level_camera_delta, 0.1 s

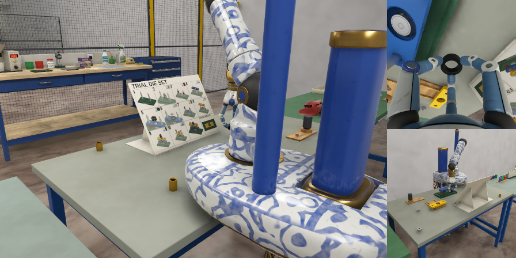R 173 355 1205, 0 100 0, -72 0 70, 38, tips 0 -27 146, 23 14 146, -23 13 146. Base. Camera 442, 0 30 95, 100 -1 0

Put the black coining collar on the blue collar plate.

R524474463499500500486t500509497i489493496m512493495 B500500500
